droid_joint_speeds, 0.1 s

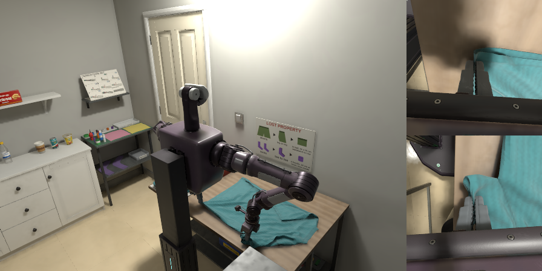R joints 60 78 -126 130 -29 -32 20, 168 -230 61, -3 17 -98, 99 15 0, 3. L joints 65 63 -123 124 -36 -30 44, 232 192 51, 0 -17 -99, 100 2 0, 3. Torso joints 863. Base. Camera -697 -884 1100, 63 68 -39, 71 -70 -7

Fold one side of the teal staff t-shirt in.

[-0.14, -0.17, -0.05, -0.17, 0.21, -0.01, -0.14, 0.99, -0.14, -0.17, -0.02, -0.20, 0.12, -0.02, -0.08, 0.95, 0.001, 0.000, 0.000, 0.00]
